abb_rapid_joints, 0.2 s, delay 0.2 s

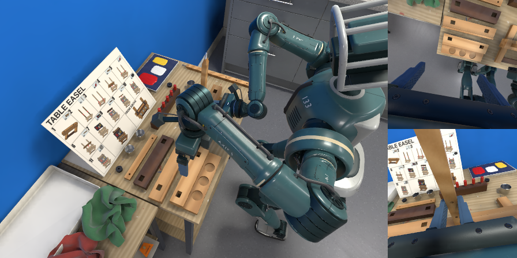R joints 113 -8 -112 112 -139 96 -54, 454 82 160, 94 1 -34, 1 -100 0, 22. L joints -9 127 29 96 129 -100 22, 375 374 318, 0 0 -100, 0 -100 0, 110. Torso joints 254. Base. Camera 248 690 921, 21 -53 -82, -92 -39 1
T_ROB_R: MoveAbsJ [112.7,-7.5,-112.4,112.1,-138.7,96.4,-53.9], vmax, fine, tool0;
T_ROB_R: g_MoveTo 21.8;
T_ROB_L: MoveAbsJ [-9.1,127.2,29.0,95.9,128.9,-100.5,22.4], vmax, fine, tool0;
T_ROB_L: g_MoveTo 110.0;
Set_torso [254.4];
Set_base [0.0,0.0,0.0];

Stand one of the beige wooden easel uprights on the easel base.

T_ROB_R: MoveAbsJ [112.5,-7.6,-112.4,111.7,-138.4,96.0,-54.3], vmax, fine, tool0;
T_ROB_R: g_MoveTo 0.0;
Set_base [-0.1,0.0,0.0];
